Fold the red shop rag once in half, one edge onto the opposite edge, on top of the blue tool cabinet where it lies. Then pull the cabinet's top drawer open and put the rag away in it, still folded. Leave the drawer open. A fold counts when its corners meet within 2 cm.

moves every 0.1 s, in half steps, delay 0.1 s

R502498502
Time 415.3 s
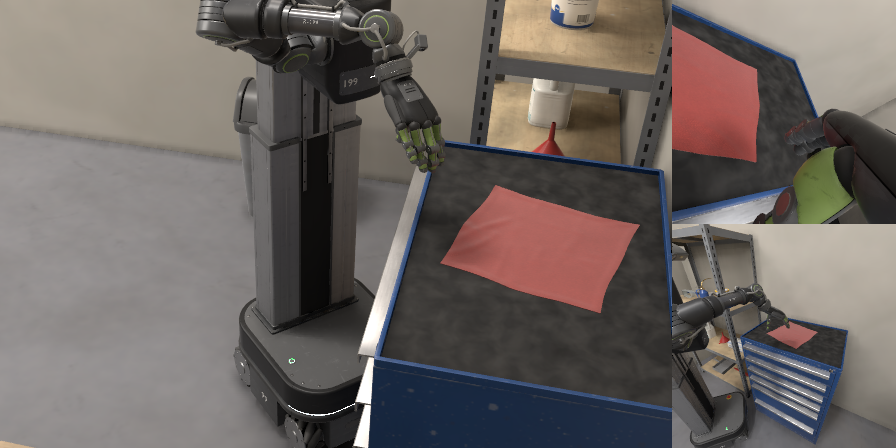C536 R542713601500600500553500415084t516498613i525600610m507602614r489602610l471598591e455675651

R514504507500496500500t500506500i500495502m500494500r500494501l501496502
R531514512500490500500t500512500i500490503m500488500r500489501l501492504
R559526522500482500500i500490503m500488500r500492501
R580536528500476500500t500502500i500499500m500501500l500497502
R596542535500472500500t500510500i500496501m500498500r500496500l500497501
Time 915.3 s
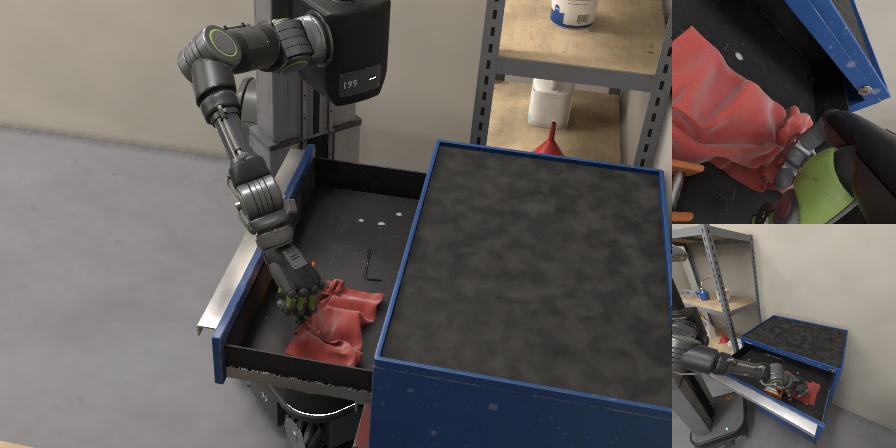C536 R492773563487598486574500432023t516511613i522540595m507560614r488539592l477537580e449691646

R492474503493534489500
R490478503495532490500
R492482503496526494500
R496486502496518496500
R498492502498510498500
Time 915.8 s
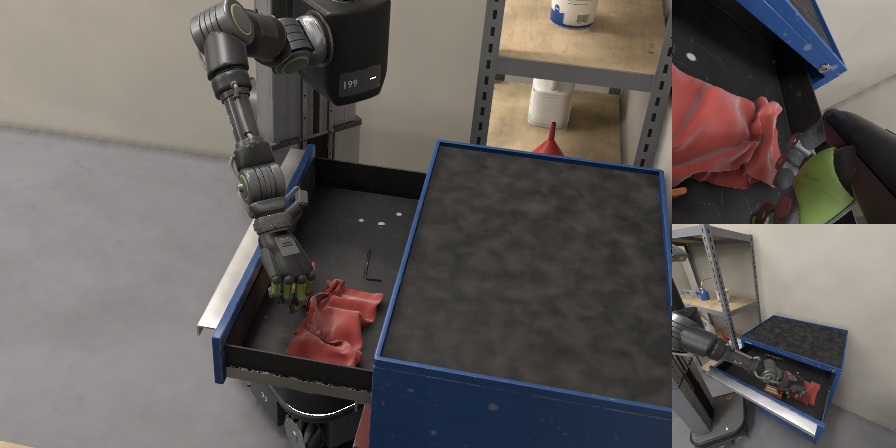C536 R490769563491598484555492417023t516511613i522540595m507560614r488539592l477537580e457679648

hold
hold
hold
hold
R502502498502492502500
R501506492502484504500
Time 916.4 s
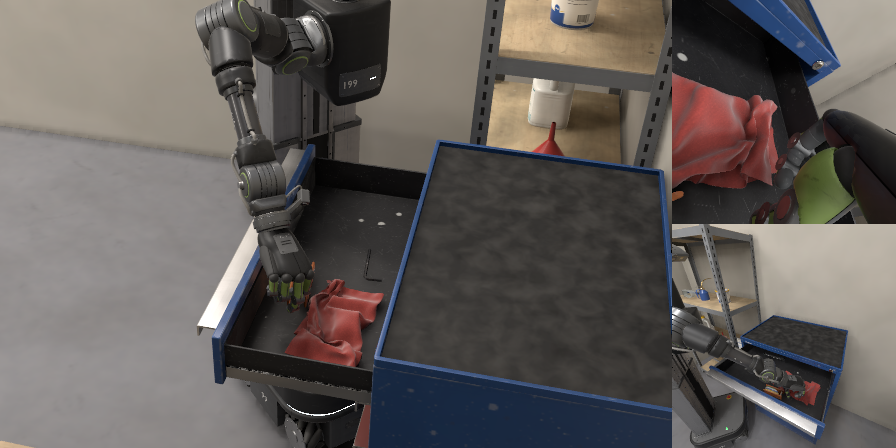C536 R489768563491598485553492416023t516511613i522540595m507560614r488539592l477537580e457679648

R499510486503476508500
R495514480505470510500
R496514478507464511500
R492514477507464511500
R491512481505466510500
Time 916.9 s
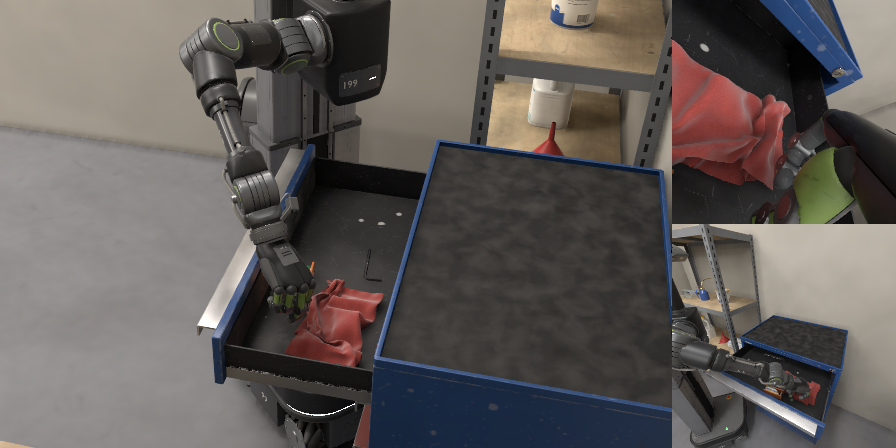C536 R489772558488598487572500431023t516511613i522540595m507560614r488539592l477537580e449695645

R495514484503468508500
R499514488504476506500
R501514492502486504500
R502516496500494502500
R502520500
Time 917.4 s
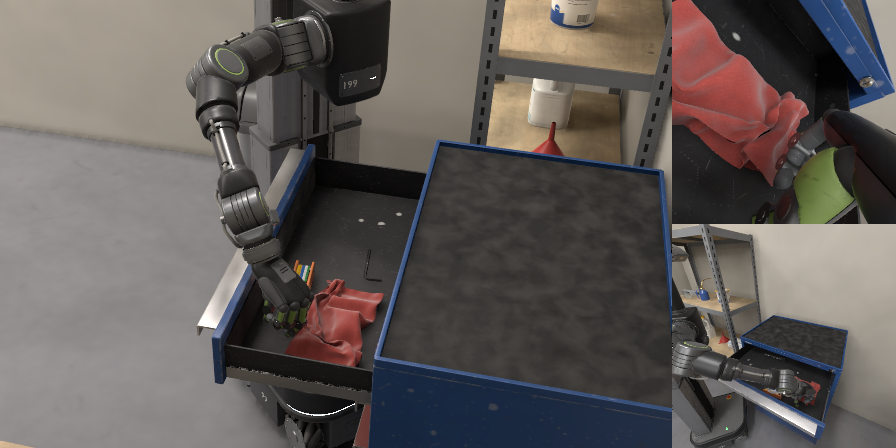C536 R487776555484598488584507446023t516511613i522540595m507560614r488539592l477537580e453701641

R502522502
R502522502
R502520502
R502520502
R500512502
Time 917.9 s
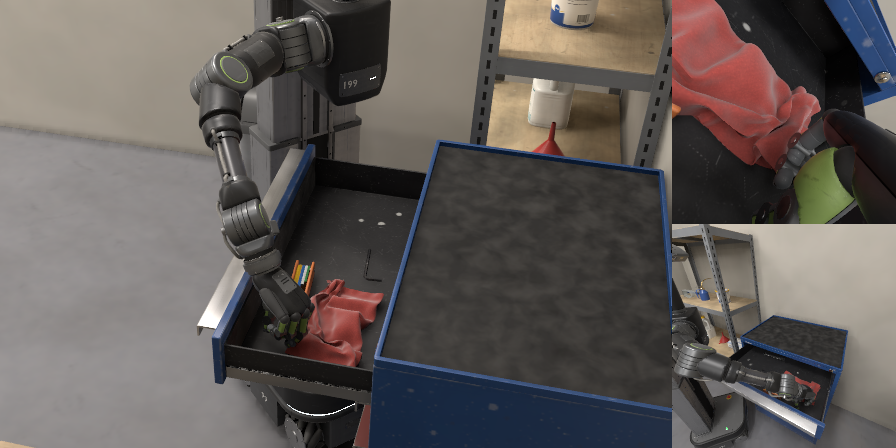C536 R487781554484598487584507447023t516511613i522540595m507560614r488539592l477537580e455704640

hold
R500500504
hold
hold
R498500496
R499500488
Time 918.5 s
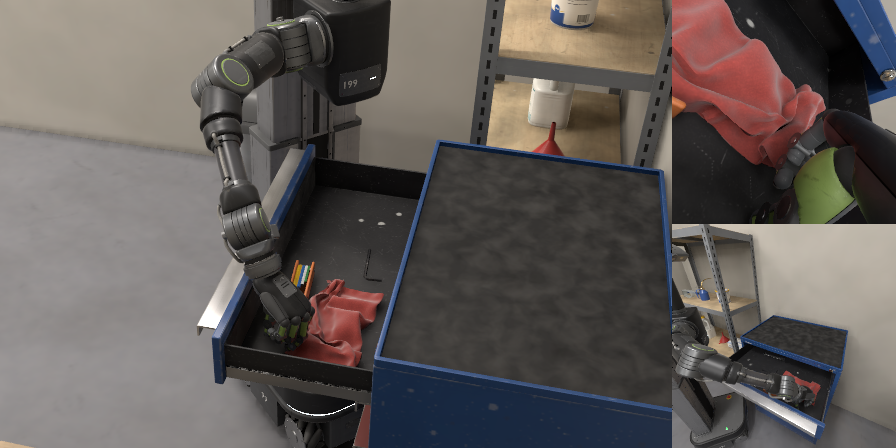C536 R487783554484598487584506447023t516511613i522540595m506560614r488539592l477537580e455705640

R499500484
R499500484
R499500486
R499498486
hold
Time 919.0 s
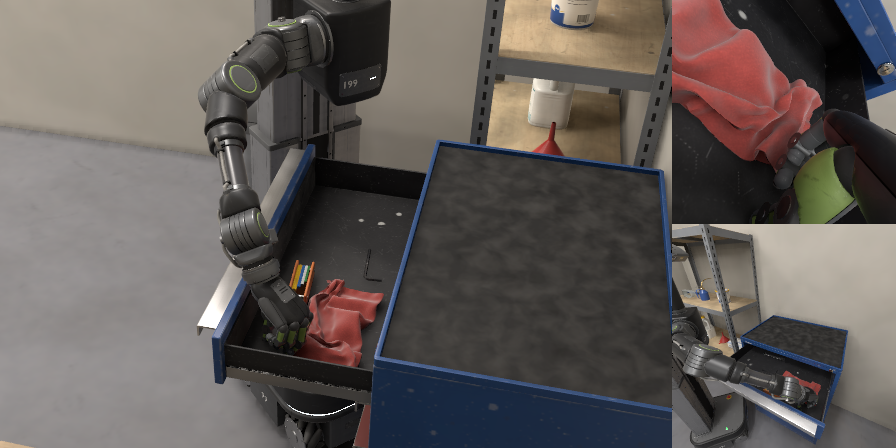C536 R487783551484598487584506447022t516511613i522540595m506559613r488539592l477537580e459708638

R500498496
Rm500502501
Rm500503502
hold
R500500500500500502500m500503502
R500500496498500504500m500504502
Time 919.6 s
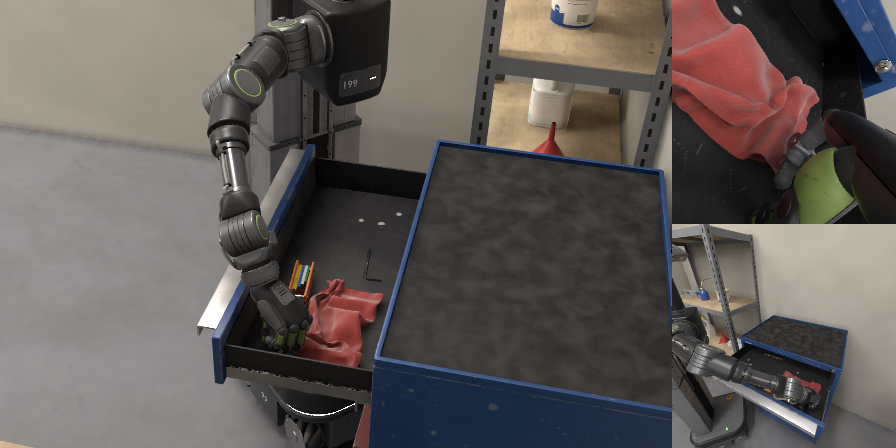C536 R487782549484598487584507447023t516511613i522540595m506560614r488539592l477537580e460708637

R499502492498500506500m500505501
R497502488495500508500
R497502488495502508500m501506500
R497502488495502508500m501505500
R499502492m501504501
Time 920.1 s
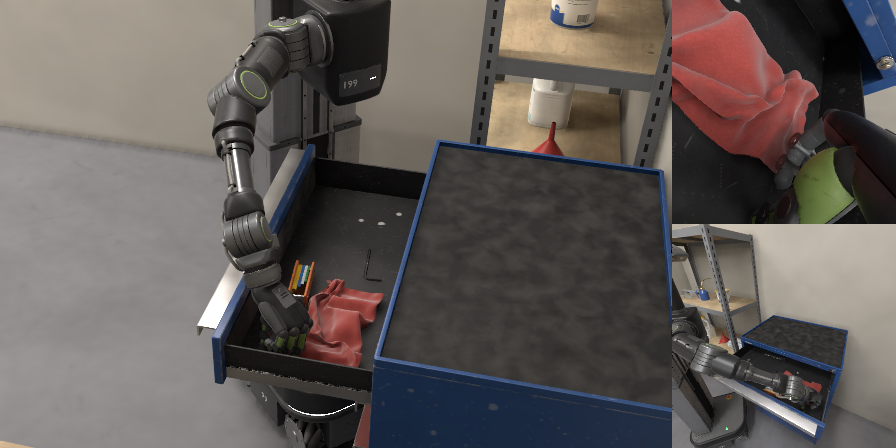C536 R486783546479596484584509446024t516511613i522540595m507563614r488539592l477537580e463709636

Rm500501501
Rm500497501
Rm499494500
Rm499493500
hold
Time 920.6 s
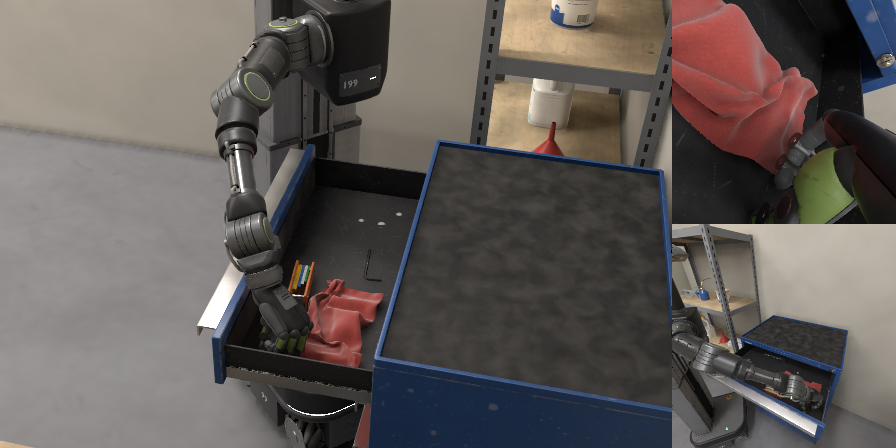C536 R486783546478596484583510446021t516511613i522540595m506557614r488539592l477537580e464709636

Rm499499500
Rm500505500
Rm500507501
R500496502m501507500
R500488502m502507501
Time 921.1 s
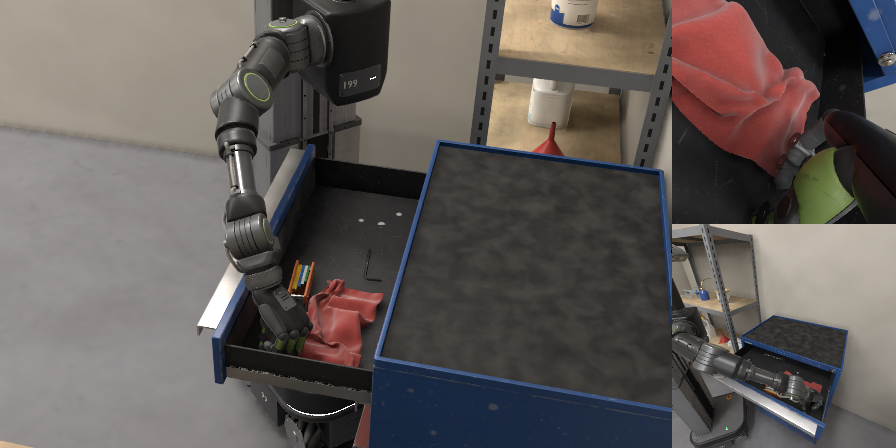C536 R486783546478596484583510446022t516511613i522540595m506559613r488539592l477537580e464709636

R500482502m503508501
R500476502m501502501
R500470502m499498500
R502458502
R500448506m499497500
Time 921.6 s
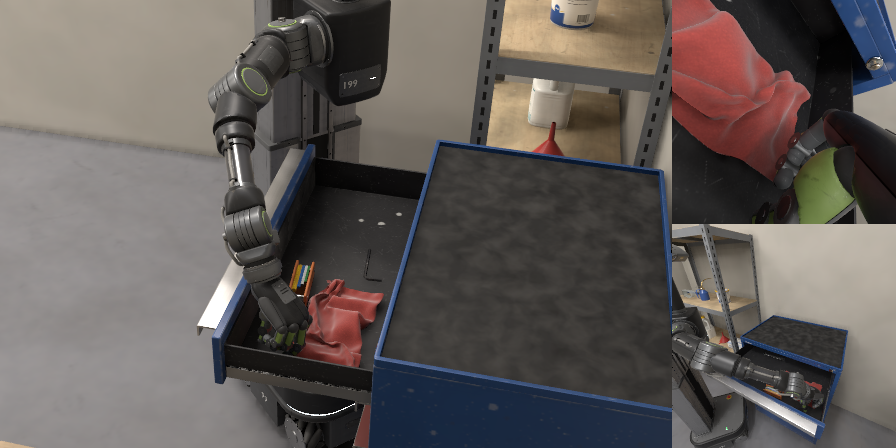C536 R486777546478596484583510446024t516511613i522540595m507562614r488539592l477537580e463706637

R493442510498502496500
R487442519497504490500m500499500
R478440527495508480500
R471440536494510476500
R469444540494510476500e412502554
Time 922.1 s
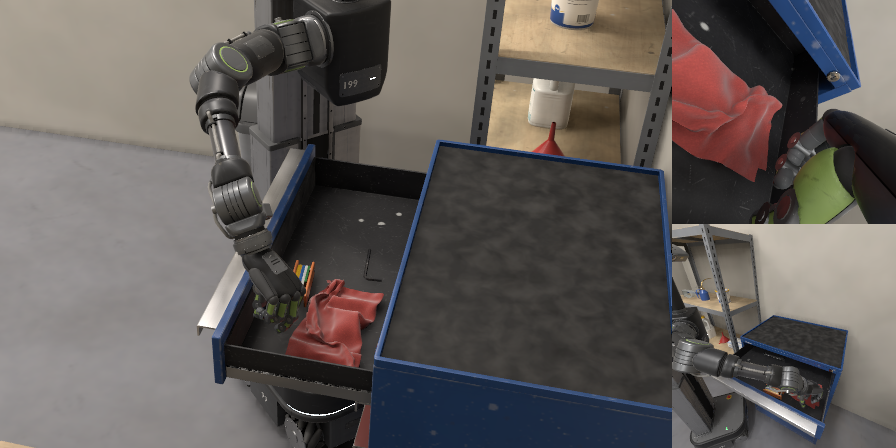C536 R482763550488597481581499442023t516511613i522540595m507561614r488539592l477537580e450698643

R473454540494510477500
R477466537495510482500
R486478527497508488500
R495488516
hold
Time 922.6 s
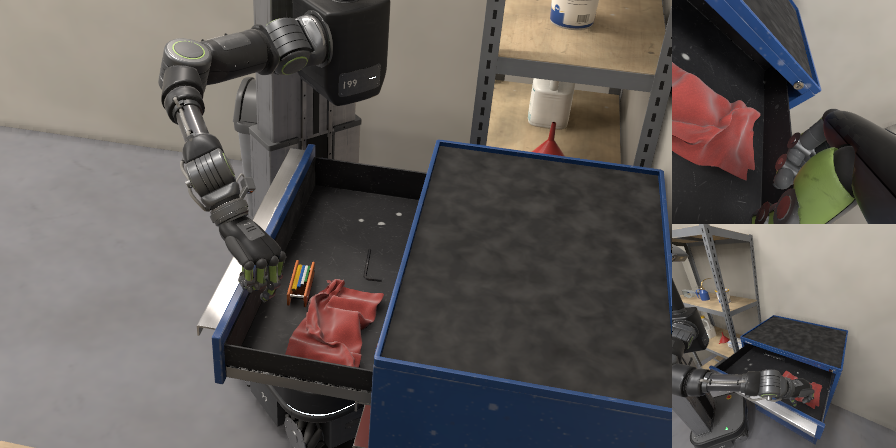C536 R477756557499597477576486437023t516511613i522540595m507561614r488539592l477537580e435704654

hold
hold
hold
Rt500512500i500500502m499490495r501496494l501498496
Ri501508507m499487494r502494491l502498495
Rt500511500i501510508m499488494l501498495
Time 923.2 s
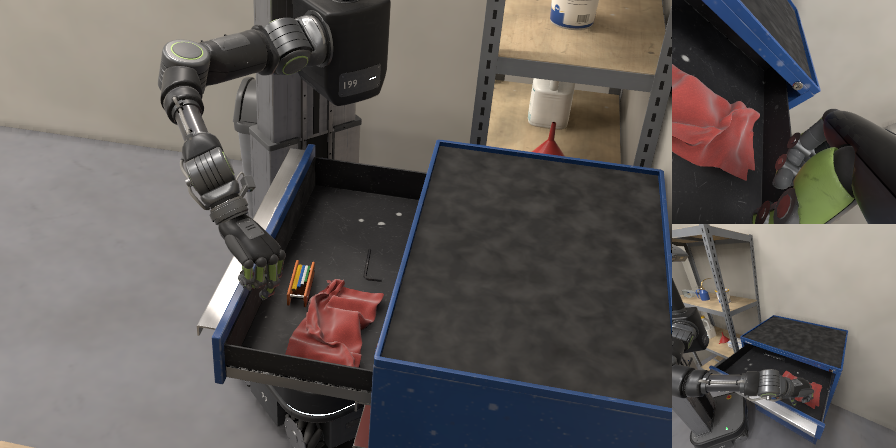C536 R477756557499598478576486437013t516518614i522541598m506553611r489536587l478536577e436704654

Ri501510507m500488492r501497493l501499496
Ri500511506m500490493r500499495l500499496
Ri501512506m500492494r500499495
Ri501512505m500496495r500500496l500500497
Rt500499500i501511504m500498496r500500496l500500497
